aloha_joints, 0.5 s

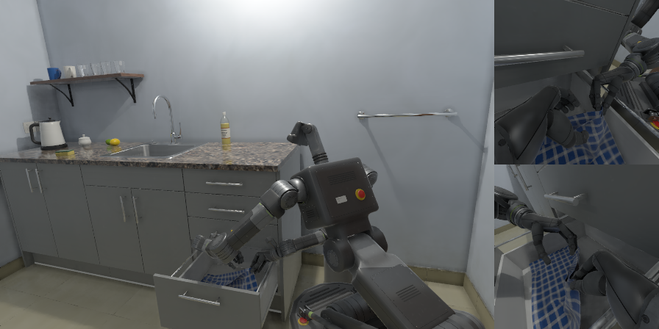R joints 48 -8 -89 82 -28 -56 125, 368 291 380, 0 74 -68, 100 -7 -7, 0, tips 14 41 126, 17 53 126, 4 49 126, -12 47 122, -28 50 110. L joints 43 52 -24 69 -71 92 125, 425 344 400, -60 -35 -72, -50 86 0, 52, tips 15 -13 124, 21 -80 125, 4 -80 126, -13 -81 122, -27 -82 109. Torso joints 10. Camera -811 829 1250, 88 -41 -24, -43 -90 -6
[0.753, 0.908, -0.416, 1.209, -1.246, 1.602, 2.180, 0.54, 0.015, -0.013, 0.124, 0.021, -0.080, 0.125, 0.004, -0.080, 0.126, -0.013, -0.081, 0.122, -0.027, -0.082, 0.109, 0.837, -0.134, -1.552, 1.434, -0.481, -0.979, 2.189, 0.00, 0.014, 0.041, 0.126, 0.017, 0.053, 0.126, 0.004, 0.049, 0.126, -0.012, 0.047, 0.122, -0.028, 0.050, 0.110, 0.010]

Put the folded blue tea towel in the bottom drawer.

[0.719, 0.877, -0.458, 1.283, -1.303, 1.546, 2.146, 0.54, 0.015, -0.013, 0.124, 0.021, -0.080, 0.125, 0.004, -0.080, 0.125, -0.013, -0.081, 0.121, -0.027, -0.083, 0.109, 0.837, -0.135, -1.552, 1.434, -0.482, -0.979, 2.189, 0.00, 0.018, 0.069, 0.115, 0.019, 0.035, 0.120, 0.005, 0.042, 0.123, -0.012, 0.047, 0.122, -0.028, 0.049, 0.110, 0.010]
